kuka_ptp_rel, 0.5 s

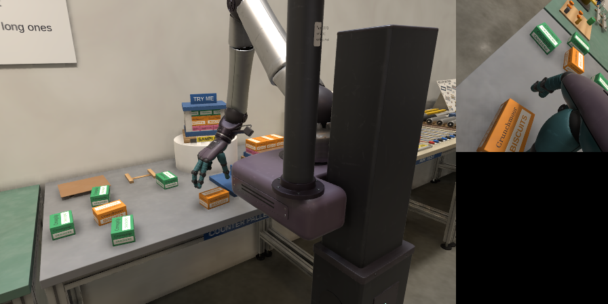R joints -3 42 -10 115 -119 -51 29, 404 81 906, 0 1 -100, -8 100 1, 96, tips 15 -12 123, 24 106 124, 6 107 125, -10 40 66, -21 39 59. Torso joints 756. Base. Camera -392 490 1275, 82 -49 -29, -52 -86 -3

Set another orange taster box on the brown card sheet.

PTP_REL {A1 0.12, A2 0.41, A3 0.03, A4 -0.06, A5 0.24, A6 0.12, A7 -0.43}
